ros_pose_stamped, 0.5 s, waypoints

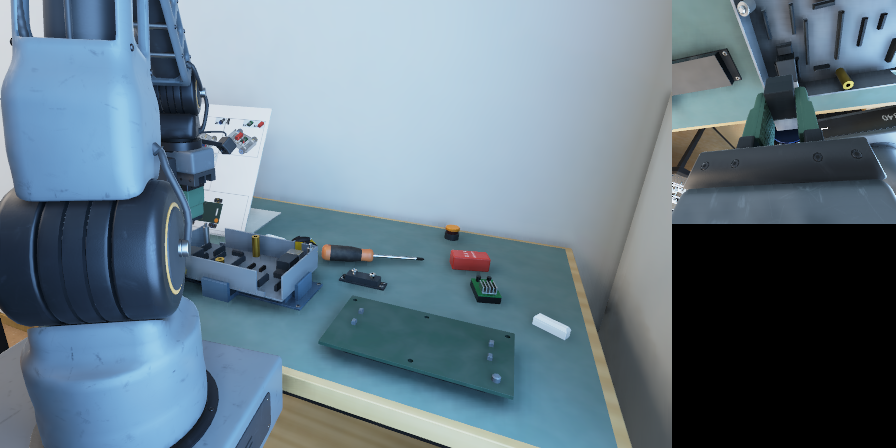R 393 156 128, 0 1 -100, -13 -99 -1, 26. Base. Camera -190 -256 362, 91 23 -35, 26 -97 3
pose: {position: {x: 0.3930, y: 0.1560, z: 0.1279}, orientation: {x: -0.998, y: 0.066, z: 0.001, w: 0.004}}
gripper: {position: 0.0256}
base: {forward: 0.0000, left: 0.0000, turn_left: 0.000}

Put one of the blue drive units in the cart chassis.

pose: {position: {x: 0.3651, y: -0.0038, z: 0.1191}, orientation: {x: -0.998, y: 0.061, z: -0.001, w: 0.000}}
gripper: {position: 0.0000}
base: {forward: 0.0002, left: 0.0000, turn_left: 0.000}
